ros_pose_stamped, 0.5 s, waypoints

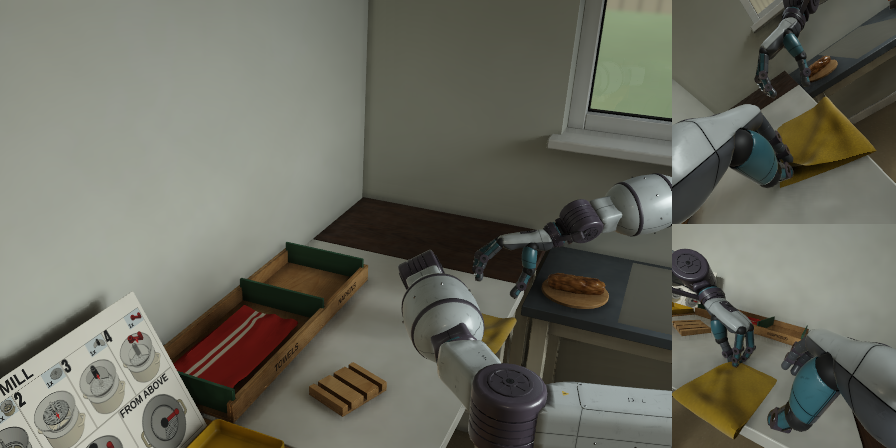R 759 -276 918, 23 42 -88, 94 13 31, 73, tips 21 12 153, 30 105 155, 6 105 154. L 830 -108 865, 2 -16 -99, -9 98 -16, 0, tips 21 -45 154, 30 -63 155, 6 -62 155. Base. Camera 339 1370 1803, 43 -81 -41, -88 -48 1
right_pose: {position: {x: 0.7589, y: -0.2764, z: 0.9178}, orientation: {x: -0.613, y: -0.750, z: -0.243, w: 0.047}}
right_gripper: {position: 0.0727}
right_thumb: {thumb_x: 0.0210, thumb_y: 0.0115, thumb_z: 0.1532}
right_index: {index_x: 0.0299, index_y: 0.1046, index_z: 0.1546}
right_middle: {middle_x: 0.0057, middle_y: 0.1048, middle_z: 0.1544}
left_pose: {position: {x: 0.8303, y: -0.1080, z: 0.8653}, orientation: {x: -0.045, y: 0.996, z: -0.081, w: 0.004}}
left_gripper: {position: 0.0000}
left_thumb: {thumb_x: 0.0209, thumb_y: -0.0447, thumb_z: 0.1540}
left_index: {index_x: 0.0297, index_y: -0.0631, index_z: 0.1550}
left_middle: {middle_x: 0.0060, middle_y: -0.0622, middle_z: 0.1546}
base: {forward: 0.0000, left: 0.0000, turn_left: 0.000}

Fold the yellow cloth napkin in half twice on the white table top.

right_gripper: {position: 0.0732}
right_thumb: {thumb_x: 0.0211, thumb_y: 0.0115, thumb_z: 0.1532}
right_index: {index_x: 0.0298, index_y: 0.1048, index_z: 0.1546}
right_middle: {middle_x: 0.0057, middle_y: 0.1049, middle_z: 0.1545}
left_pose: {position: {x: 0.8324, y: -0.1074, z: 0.8697}, orientation: {x: -0.049, y: 0.994, z: -0.100, w: 0.006}}
left_thumb: {thumb_x: 0.0232, thumb_y: -0.0622, thumb_z: 0.1482}
left_index: {index_x: 0.0291, index_y: -0.0514, index_z: 0.1501}
left_middle: {middle_x: 0.0066, middle_y: -0.0568, middle_z: 0.1520}
base: {forward: -0.0002, left: 0.0000, turn_left: 0.000}
